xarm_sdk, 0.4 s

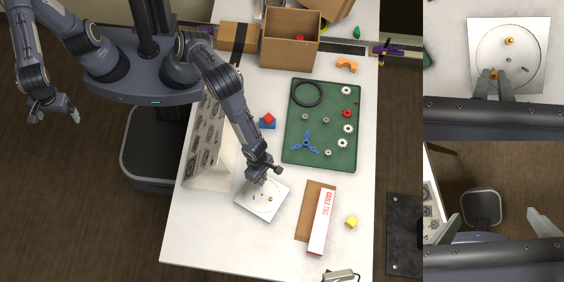R 409 -177 439, 0 0 -100, 0 -100 0, 110. L 401 488 72, 11 18 -98, 85 -53 0, 14. Base. Camera 1100 454 1792, -44 -9 -90, -13 99 -4
right.set_servo_cartesian([408.7, -176.6, 438.6, 180.0, 0.1, 0.0])
right.set_gripper_position(850)
left.set_servo_cartesian([401.2, 488.1, 71.7, -180.0, -12.2, 58.0])
left.set_gripper_position(108)
base.move(0.0, 0.0, 0.0)

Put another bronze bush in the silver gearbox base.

right.set_servo_cartesian([408.8, -176.7, 438.5, 180.0, 0.1, 0.0])
left.set_servo_cartesian([400.9, 488.9, 66.7, -180.5, -11.7, 58.2])
left.set_gripper_position(0)
base.move(0.0, 0.1, 0.0)
